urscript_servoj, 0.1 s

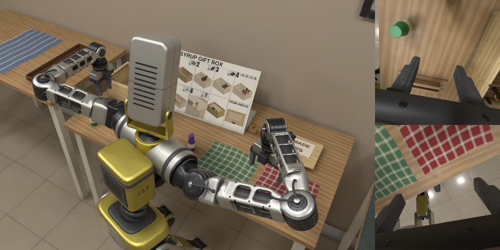R joints 138 71 -121 128 -70 93 -126, 320 -278 191, 0 0 -100, 0 -100 0, 110. L joints 70 124 -67 110 102 -91 95, 191 557 161, 1 0 -100, 96 28 1, 55. Torso joints 346. Base. Camera -434 -689 1150, 50 54 -67, 73 -68 0
servoj([2.4115, 1.2344, -2.1150, 2.2337, -1.2133, 1.6223, -2.2053]) # right
rq_move(0) # right
servoj([1.2215, 2.1596, -1.1769, 1.9181, 1.7853, -1.5928, 1.6557]) # left
rq_move(127) # left
set_torso([0.346])
set_base([0.000, 0.000, 0.0000])

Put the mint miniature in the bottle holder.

servoj([1.2505, 2.3079, -1.2551, 1.9846, 1.7950, -1.5558, 1.5651]) # left
rq_move(121) # left
set_base([0.000, 0.000, 0.0004])
